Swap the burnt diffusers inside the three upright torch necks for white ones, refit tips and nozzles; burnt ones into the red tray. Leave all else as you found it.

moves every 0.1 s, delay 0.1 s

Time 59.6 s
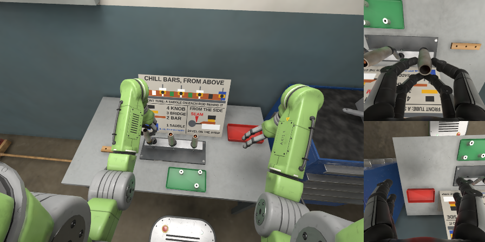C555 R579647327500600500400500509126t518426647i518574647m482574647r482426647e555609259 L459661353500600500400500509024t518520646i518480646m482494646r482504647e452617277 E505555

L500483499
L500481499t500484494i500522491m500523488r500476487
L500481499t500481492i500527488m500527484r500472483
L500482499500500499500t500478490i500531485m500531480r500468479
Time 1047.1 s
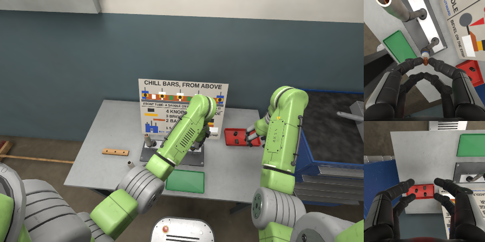C555 R577654334500600500400500509039t518473646i518528646m482528647r482473646e555613263 L515668340500600500562500579009t518514646i518490646m482494646r482505646e471618278 E505555

L498500497500519500500
L498500497500519500500
L497500497500520500500
L497500497500520500500
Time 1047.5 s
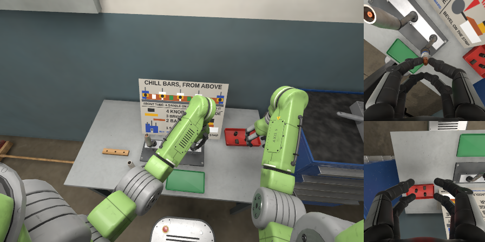C555 R577654334500600500400500509039t518473646i518528646m482528647r482473646e555613263 L515668339499600500582500558009t518514646i518490646m482494646r482505646e470617277 E505555

L497500498500519500500
L497500498500519500500
L497500498500519500500
L497499499499519500500
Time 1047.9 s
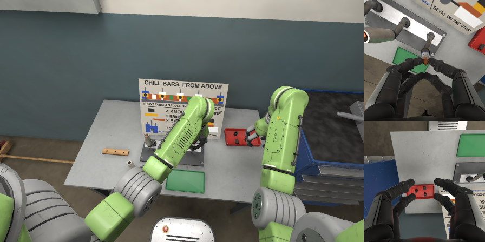C555 R577654334500600500400500509039t518473646i518528646m482528647r482473646e555613263 L513669339499600500595500531009t518514646i518490646m482494646r482505646e469616276 E505555

L497499499499519500500
L497500499500520500500
L497500499500520499500
L497500499500519500500
